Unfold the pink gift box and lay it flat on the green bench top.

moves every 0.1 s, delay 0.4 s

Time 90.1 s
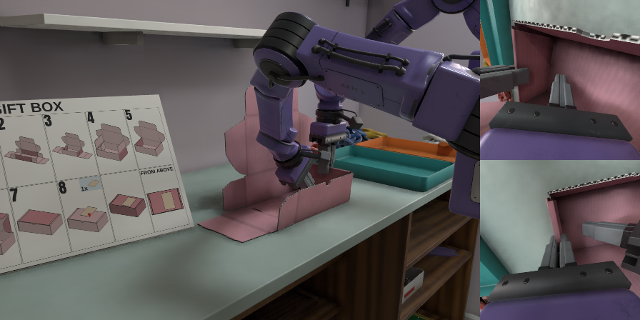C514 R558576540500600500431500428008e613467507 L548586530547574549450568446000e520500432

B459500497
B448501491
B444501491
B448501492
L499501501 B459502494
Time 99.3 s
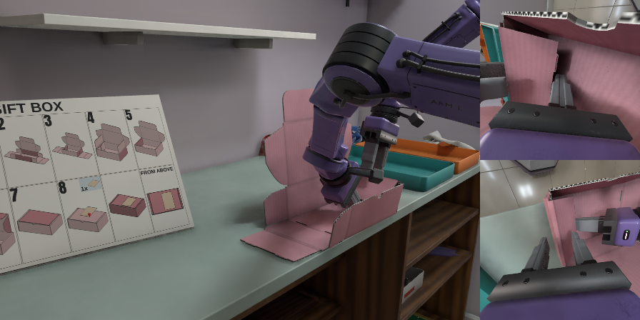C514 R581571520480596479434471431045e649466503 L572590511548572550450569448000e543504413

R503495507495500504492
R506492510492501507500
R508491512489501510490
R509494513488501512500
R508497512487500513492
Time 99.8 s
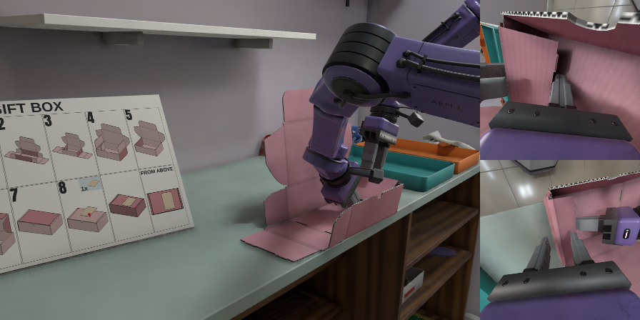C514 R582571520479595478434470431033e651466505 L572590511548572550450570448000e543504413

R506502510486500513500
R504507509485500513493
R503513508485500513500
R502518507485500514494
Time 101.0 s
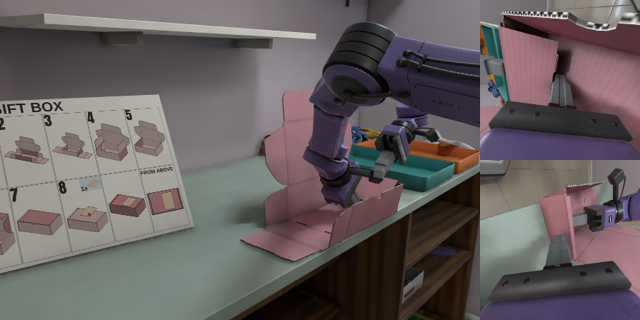C514 R586575524443557441460418459000e677492533 L572590511548572550450569448000e543504413

hold
R498502502499500500500
hold
hold
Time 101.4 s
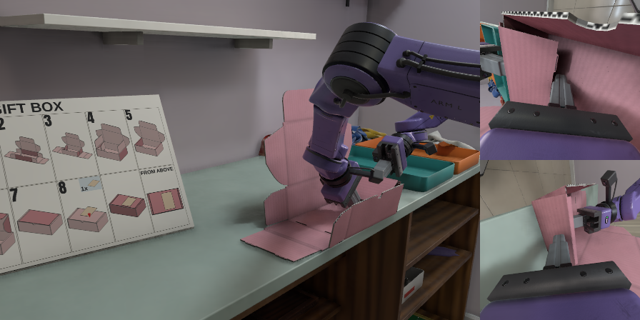C514 R584578522439549438466413465000e677498535 L572590511548572550451569448000e543504413

L499507501499500500500
L500510500498500501500
L500509500
L500507500
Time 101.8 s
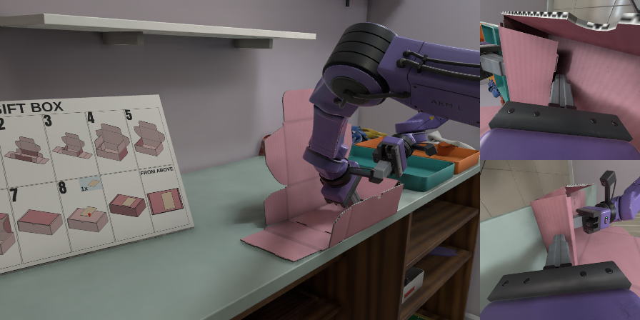C514 R583577521439548437466412465000e677498536 L572590511548572550451569448000e543504413

L500505500
L500503500
hold
hold
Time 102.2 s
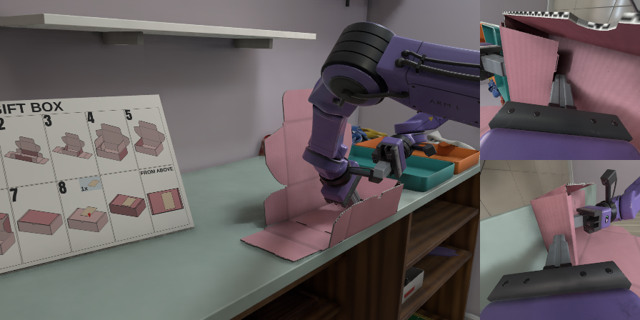C514 R583578522439548437466412465000e677498536 L572589511548572550451569448000e543504413

hold
L500502500500501500500
L500501500501501498500
L500499500503501497500
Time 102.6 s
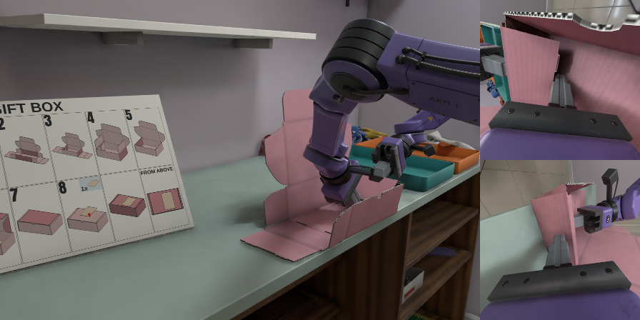C514 R583578522439548437466412466000e677498536 L572589511547573550450569447000e543503413

L501497499505501495500
L501494499506501494500
L500490498506500494500
L499488499506500494500
L498486499505500495500
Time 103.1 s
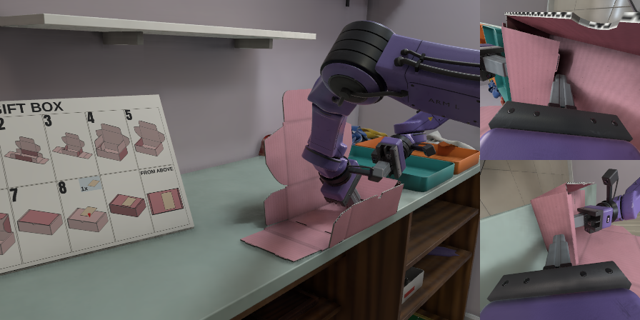C514 R583578522439548437466412466000e677498536 L572589511550570551452571449000e541505412

L499485500504500496500
R500501499 L500484500
L501484501
L501484502
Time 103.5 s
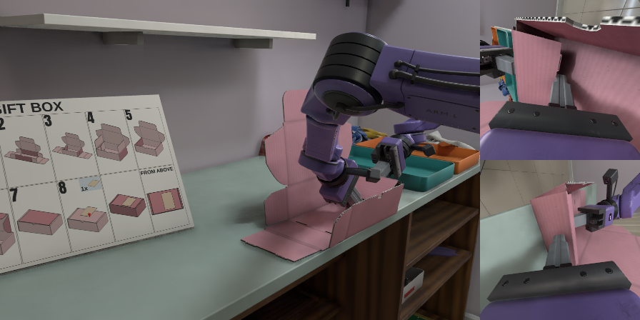C514 R583578522439548437466412466000e677498536 L572586510554564555456577454000e538508407

L502483501500500500500
L502484501499500501500
L502484501
L503485502498500502500
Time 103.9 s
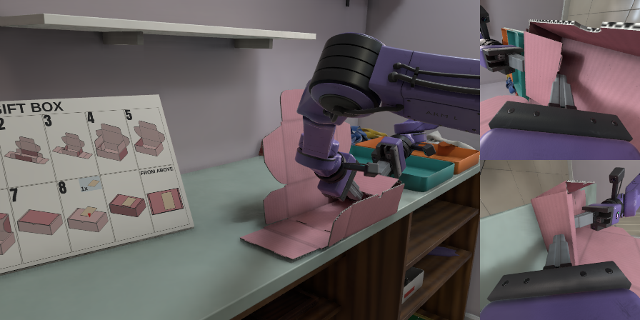C514 R583578523439548437466413466000e678498536 L571581510556561557458579456000e537506405

L502486502498500502500
L502487503497500503500
L502489502
L502491502
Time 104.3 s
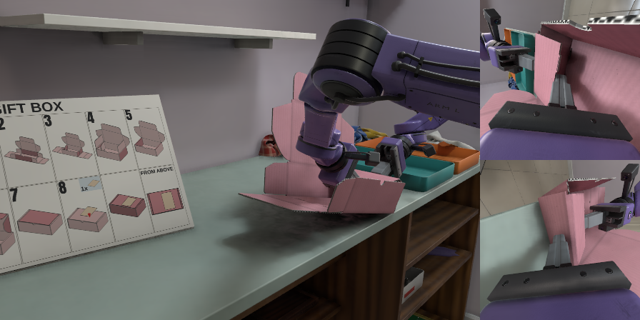C514 R583578522439548437466413466000e677498536 L572575510555562556457579455000e538501405

L502495501499500501500
hold
hold
hold
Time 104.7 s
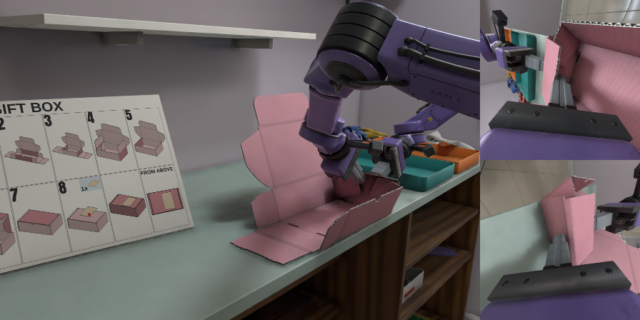C514 R583578522439548437466412466000e677498536 L572571511553565554455576453000e540497406

L501498501
L502497503
L504494505499500501500
L505492507
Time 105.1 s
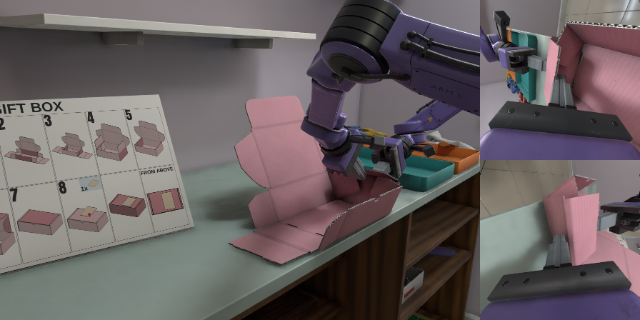C514 R583578522439548437466412466000e677498536 L573570511553566554455575453000e541496406

L507491508498500502500
R499500499 L508491509498500502500
L508490509498500503500
R499501499 L509491509497500503500
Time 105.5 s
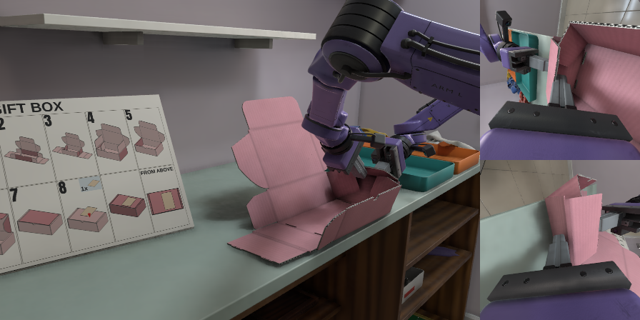C514 R583578522439548437466413466000e677498536 L574568513552566554454575452000e542494408

R500501500499500501500 L508491509
R500501499 L508492509497500502500
R500501499499500501500 L508493509498500502500
R499501499499500501500 L509494509498500502500
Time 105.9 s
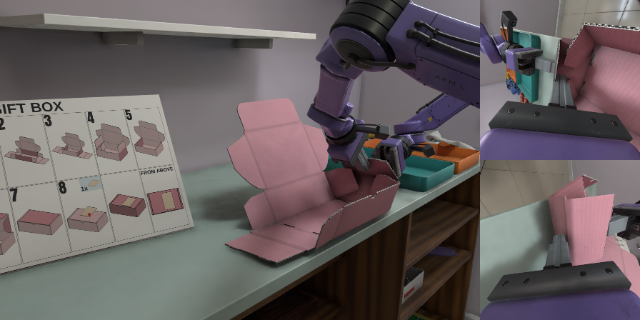C514 R583578522439548437466413466000e677498536 L577565516550570551452572450000e546491411

R499501499499500501500 L510495510498500502500
R500500499499500502500 L511497510498500502500
R500500499498500502500 L511499511498500503500
R500500499498500502500 L511501511498500503500
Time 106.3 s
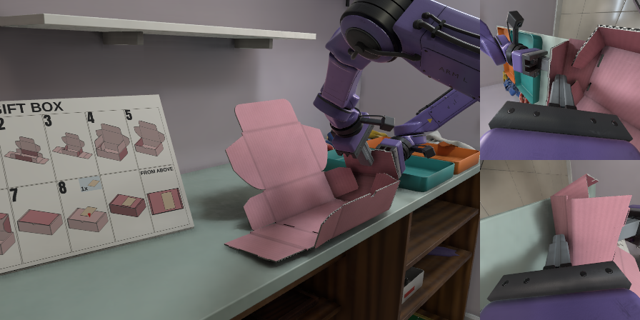C514 R583579522438547437467412467000e677499536 L579563519549572549450569448000e550488415

R499500500497500502500 L510502511497500503500
R500500500497500503500 L510502511497500503500
R500500500497500503500 L510503511497500503500
R500500499498500503500 L511503511498500503500
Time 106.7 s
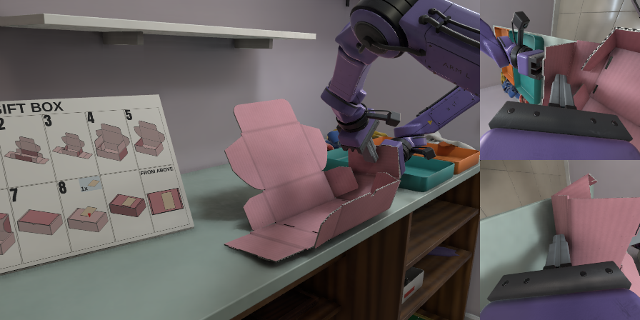C514 R583579522438544436469410468000e678501536 L583562523546575547448566446000e554487419

R499500500498500502500 L510503510498500503500
R499500500498500502500 L509504508497500502500
L507504507498500502500
R500500499499500501500 L506504506498500501500
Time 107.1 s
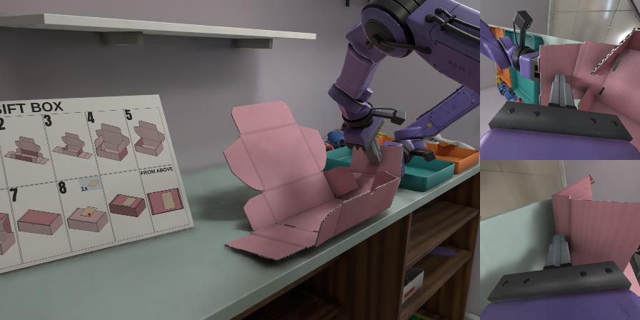C514 R583579522436540434472408472000e678503537 L586564527543578544446562444000e560487424

L504502504
hold
hold
hold
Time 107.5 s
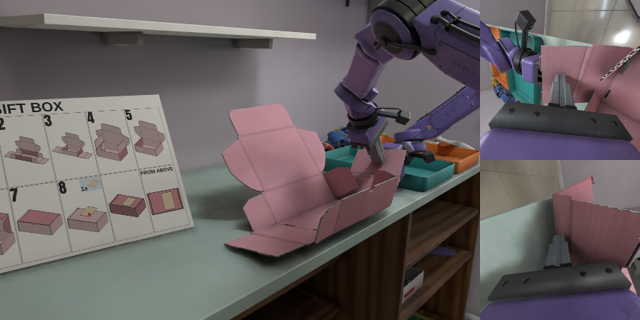C514 R583579522436538434473408473000e678504537 L588565529542580542444560442000e563488428

hold
L497496497
L492492492501500500500
L485488484501500499500
L480487478502500499500
L476488473
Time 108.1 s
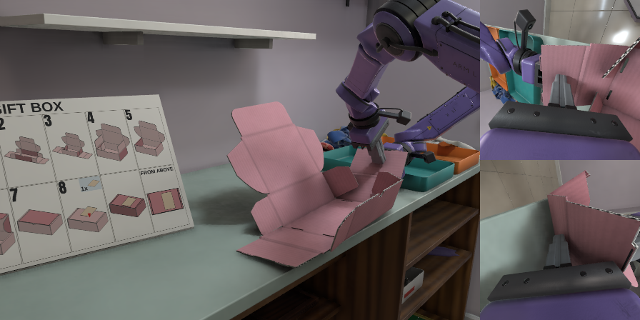C514 R583579522435538433473407474000e679505537 L589565529542581542444559442000e564488428

L474488470500502500500
L474488469497508503500
L477488469495514506500
L481490470494519508500
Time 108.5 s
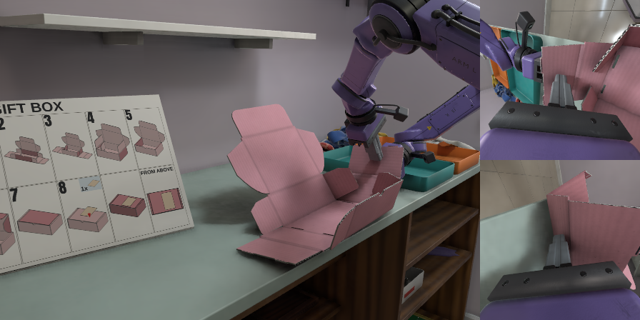C514 R583579521436538434473407473000e678504537 L584561524542580543445560443000e559484422

L484492472493521509514
L485495474494521510506e497498495
L486498476496520512500
L489501476498520513500
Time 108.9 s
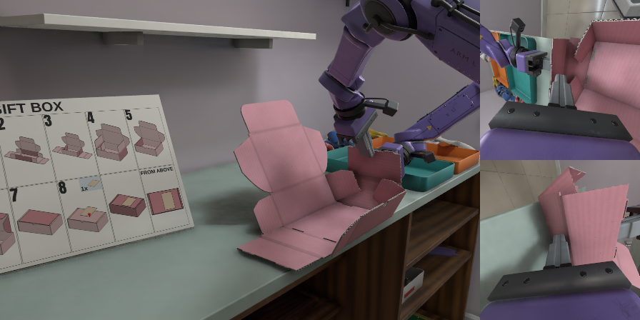C514 R582579521436538434473407473000e678504537 L575557513543583535435556448000e555480415

L492502475499520514507
L494502475500520514500
L496502474500519514508
L497502475500519514500
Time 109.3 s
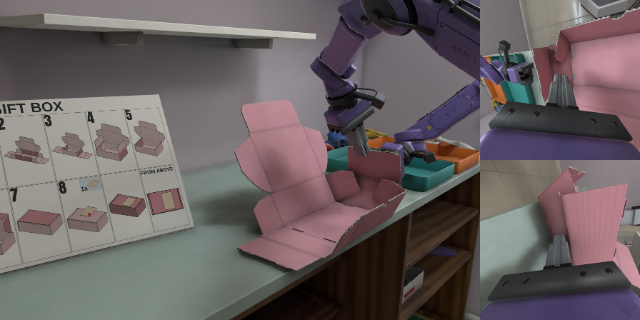C514 R583579522436538434473407473000e678504537 L571556505540589522420545461002e554479413

L498502475500519514503
L498501476500519514500
L498501476500519514504
L498500477500519514500
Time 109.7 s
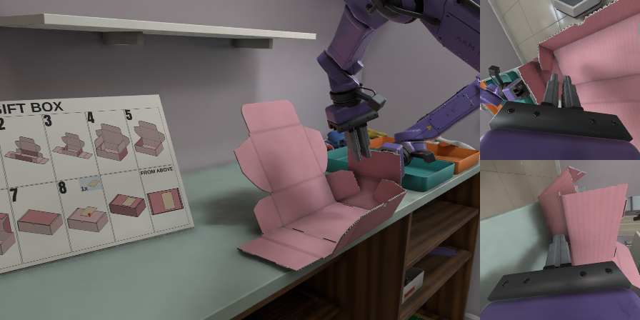C514 R583579522436538434473407473000e678504537 L569557497529595514407531481012e556474409

L499501477500519514500
L499500479500519515500
L499501480501518515504
L499502482502518515500e508487487
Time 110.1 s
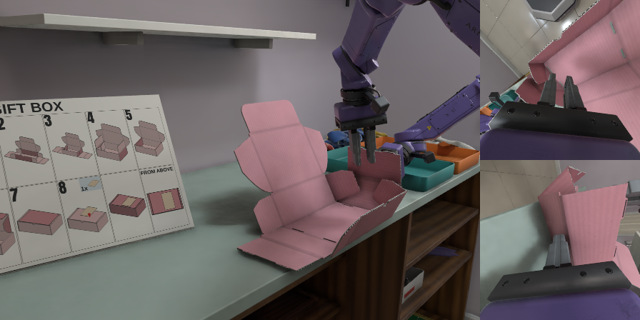C514 R583579522436538434473407473000e678504537 L569557488516598510401515503019e558468405

L499504482503518514500
L500506482504519514500
L500508482504519514504
L501510483504519514500
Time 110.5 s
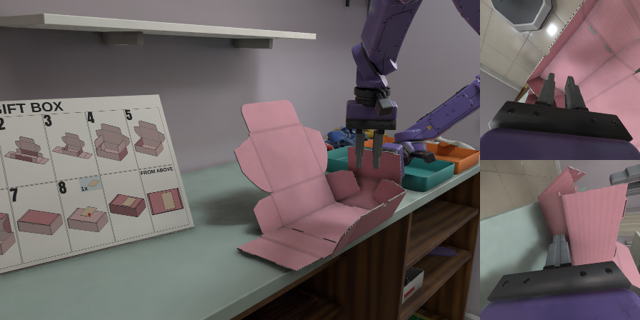C514 R583579522436538433473407473000e678504537 L568558480498600509404496527023e562463401

L502511485504518514500
L502511486504517513500
L502511487504516512503
L502509489503513510500
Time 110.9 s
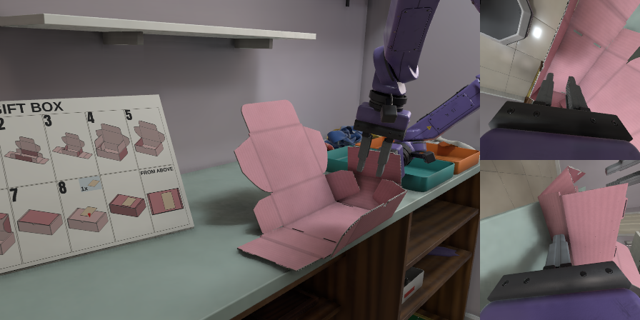C514 R582579521436538434473407473000e678504537 L568560475486598515412481544027e565459397

L502507492502510508500
L501504495501506505500
hold
hold
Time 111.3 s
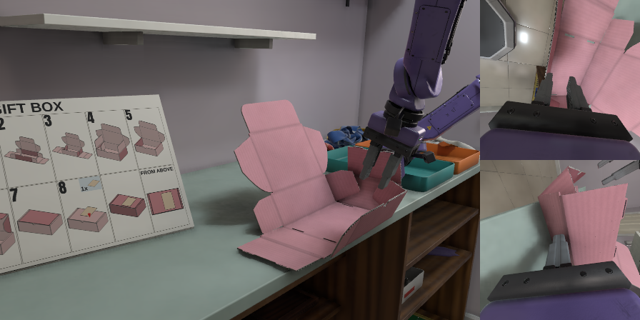C514 R583579522436538434473407473000e678504537 L569564470475594523427466559030e571455396

hold
R503499502502500498500 L501501499
R507497506505499496500 L502502498
R512493510508499492500 L504504497501499501500
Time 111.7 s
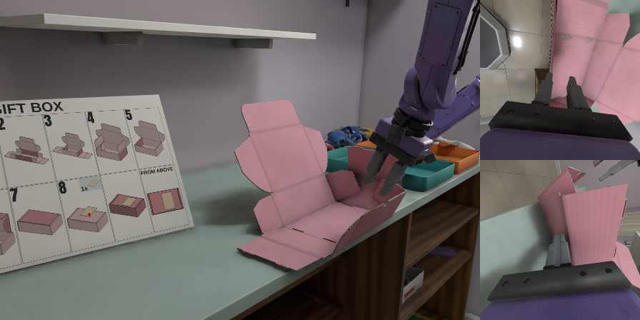C514 R583579521436538434473407473000e678504537 L569565469472592526434461564030e574454396

R515490512511499489500 L505505495
R513486511513499487500 L506506495501498501500
R510484508515498486514 L505506495
R506482504515498486507 L504506496501498501500
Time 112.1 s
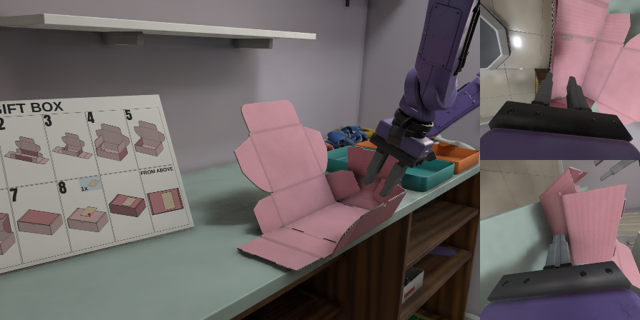C514 R584578523437543435470410469000e679501537 L569566468472592526433461564030e575454397

R505481502516498485495 L503506496
R505479500516499485500 L503506497501498501500
R505477500516499485504 L503505498501499501503
R503475499516499485500 L502506499501499501500
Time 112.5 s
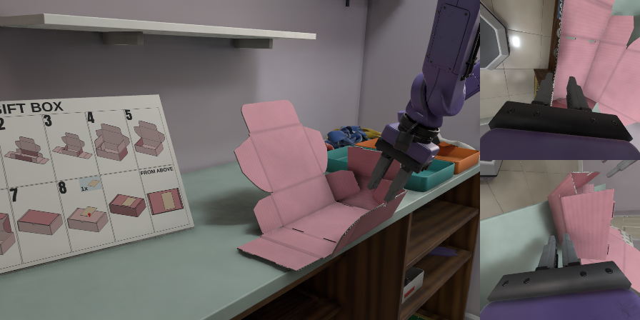C514 R588573526446562443458421455004e679488532 L571568467470592527433460562030e579453398

R502474500515499485505 L500506500501499500495
R502475501516499485500 L499506500
R502477500516499485507 L499506501
R498478497516499485500 L500506501
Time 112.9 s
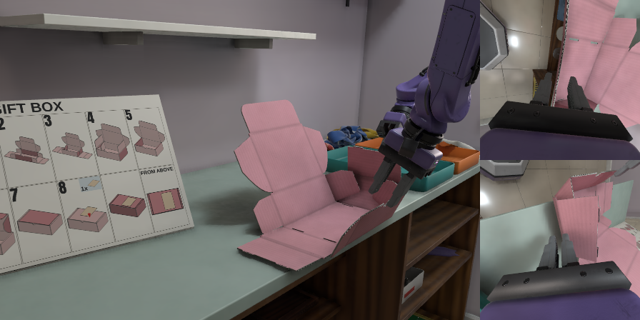C514 R590566526459579455446439441012e674473523 L572570466468591527432458560033e583452401

R495477494516499485507 L500507501500500500497e501503506
R491478491515500486500 L500507501500500500507
R490480489516500486504 L499508501
R489486487516500486500 L498508502
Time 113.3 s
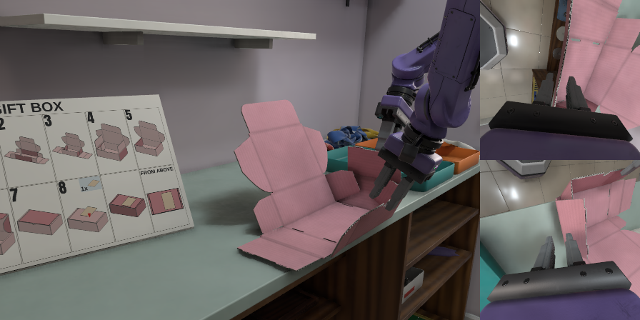C514 R590558526474592471438461431024e666461509 L572572466468591527432458560028e584453403

R489492487516500486500 L497508503
R489499487515500486500 L497508503e497505508
R489504488513500487500 L496508504500501500497
R490507489511500489500 L496507503500500500507e493505506
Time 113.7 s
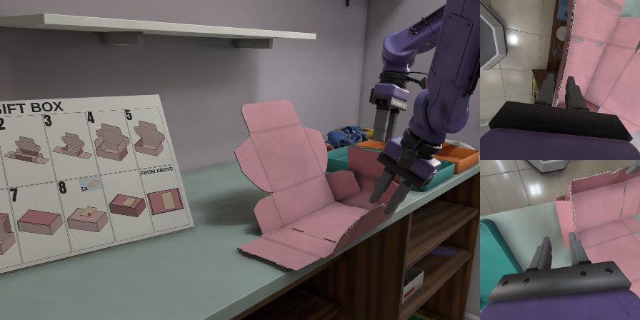C514 R587551523490599489434485426035e657456493 L572575467468591527432458560025e585454405

R492508491509500492500e480508483 L496505503
R495506494
hold
hold
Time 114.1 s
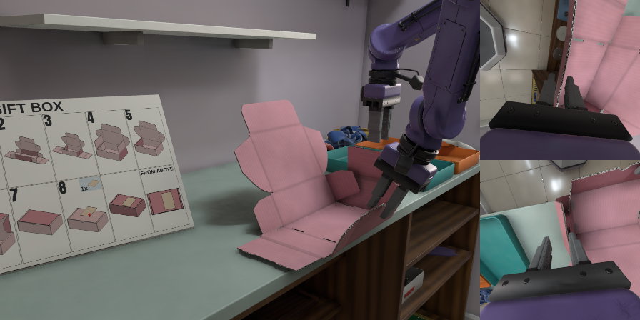C514 R583551519505600506433508426035e646457481 L571577468469591527432458560022e584456408

hold
hold
L500500500
hold
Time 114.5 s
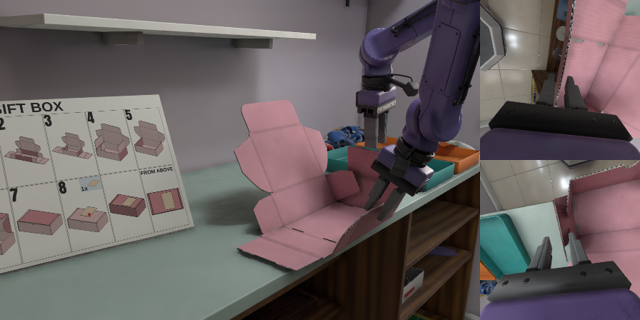C514 R582553517509599510434514426035e643458479 L570578468468591527432458560022e583456409

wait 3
R501499499
R502498498
hold
R501498499
hold
hold
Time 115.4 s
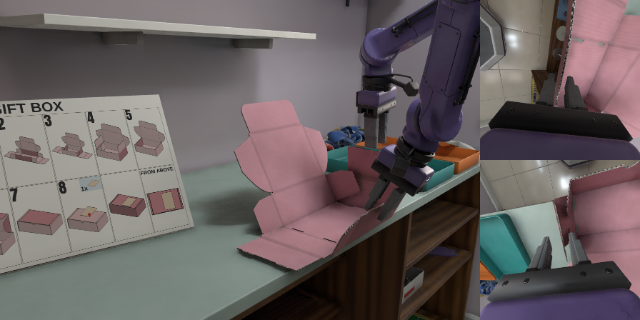C514 R582552517509599510434514426035e644458479 L570578469468591527432458560022e583456409

hold
R501503500501499499496 L500500500500500500503
R501506500501499498490e498502504 L500500500500500500495
R500511500502499498500
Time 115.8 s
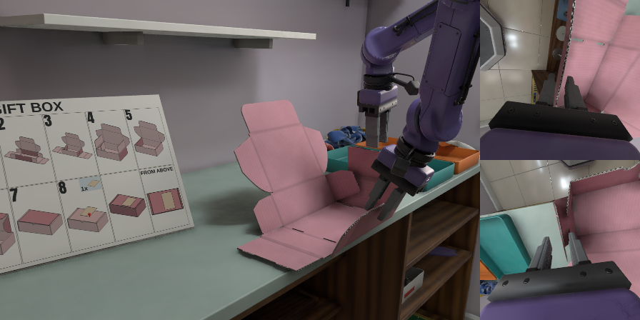C514 R583552517509599510434514426035e644458479 L570578469468591527432458560022e583456409

R499514501502499498494e495506507 L500500500500499500494
R500515502503499498500e494506506
R501515502503499498497
R501512502503500498500e496505507 L500499500
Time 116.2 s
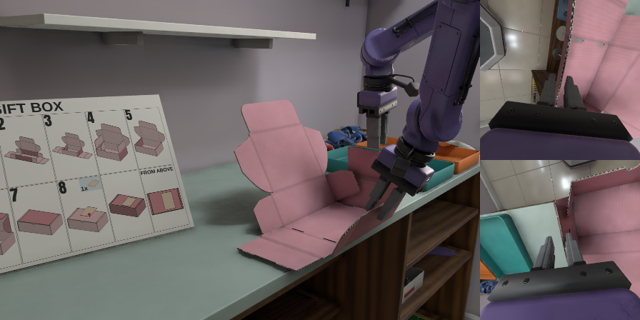C514 R583553517510599511435515426025e643459479 L570578468468591527432458560017e583456409

R501511501502500498500
L499499500
L499499500500500500503
hold
